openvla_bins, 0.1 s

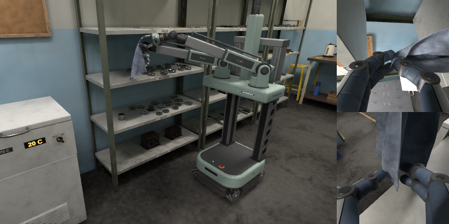R -205 -372 1807, -2 82 -58, -100 -2 1, 22, tips 0 -20 145, 12 19 147, -12 19 147. L -202 -518 1680, -97 16 21, 22 91 34, 0, tips 0 8 146, 12 -4 148, -12 -5 148. Camera 1442, 2 -92 -38

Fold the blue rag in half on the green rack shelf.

128 128 128 128 128 128 27 128 128 128 128 128 128 128 128 128 128 128 128 128 128 128 0 128 128 128 128 128 128 128 128 128
